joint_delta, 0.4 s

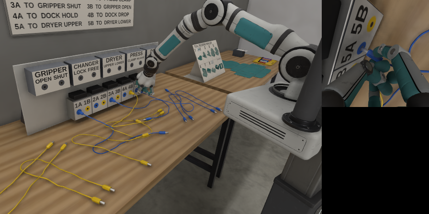R joints -13 64 72 -26 18 -131, 811 146 68, 48 -2 -87, -85 22 -48, 29, tips 0 29 98, 10 -7 145, 16 22 108, -10 7 146, 14 5 119. Torso joints 784. Base. Camera -252 791 593, 71 -54 -45, -57 -82 9

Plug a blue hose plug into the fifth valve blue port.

R500505490506505493496t500499502i484509488m500500500r515487488l501501498 B500500500
